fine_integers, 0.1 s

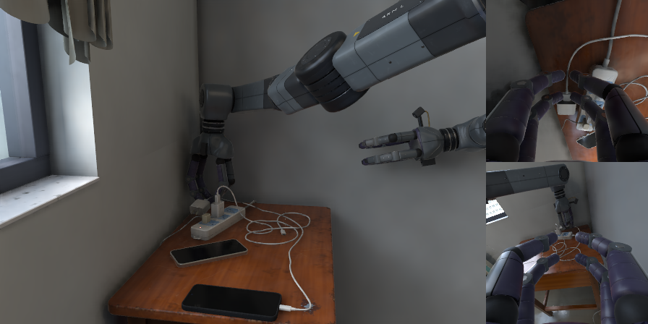R 564 -48 926, 62 76 -18, 71 -65 -27, 29, tips 22 -25 176, 22 24 176, -22 24 176, -22 -24 176. L 825 278 798, 3 7 -100, -84 -54 -6, 7, tips 22 13 176, 22 -13 176, -22 -15 177, -22 15 176. Camera -128 812 1132, 81 -55 -21, -56 -83 0
56429,-4841,92561,-18954,-5973,-13845,2949,2211,-2454,17603,2211,2415,17606,-2211,2415,17606,-2211,-2414,17607,82472,27783,79793,-26960,14629,164,715,2247,1307,17608,2211,-1328,17585,-2211,-1496,17655,-2211,1479,17630

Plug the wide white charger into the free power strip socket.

56429,-4863,92564,-18953,-5974,-13846,2993,2211,-2476,17609,2211,2415,17616,-2211,2415,17616,-2211,-2415,17616,82445,27763,79787,-26956,14624,178,722,2245,1328,17616,2211,-1321,17641,-2211,8,17053,-2211,79,17030
